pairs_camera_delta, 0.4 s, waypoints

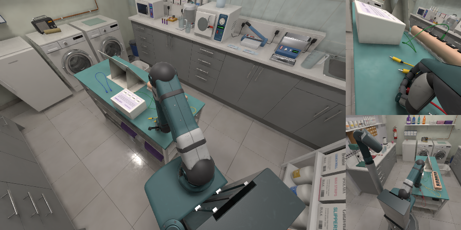R -127 94 951, -34 57 75, -2 -80 60, 0, tips 18 38 105, 19 51 107, 7 45 65. Base. Head -31 53. Camera 812, 0 -60 -80

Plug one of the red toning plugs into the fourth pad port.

position x=+0 y=+0 z=+0 rotation rx=+0.0 ry=+0.1 rz=+0.0 thumb thumb_x=+0 thumb_y=+2 thumb_z=-1 index index_x=+0 index_y=-2 index_z=-1 middle middle_x=+0 middle_y=+0 middle_z=+0 | base forward=+0 left=+0 turn_left=+0.0
